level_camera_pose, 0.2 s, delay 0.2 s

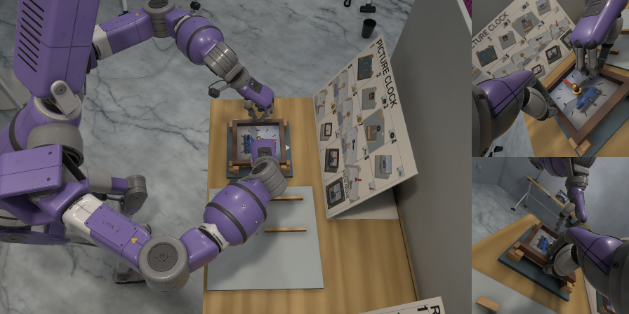R 30 990 558, 2 98 21, -2 -21 98, 9, tips 15 35 125, 24 59 126, 6 59 125, -10 43 56. L 31 969 696, 0 100 0, -97 0 26, 0, tips 15 -36 124, 16 -58 126, 6 -44 74, -10 -40 66. Base. Camera 1043, -3 86 50, 100 4 0
R507748389502598521498479598009t500500500i500500500m500500500r500500500 L508742424500600500403500526000t500500500i500500500m500500500r500500500 B500500500

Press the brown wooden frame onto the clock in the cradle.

R507748389502598521498479598000t500511497i499494498m500493497r500499501 L508740424i500501500
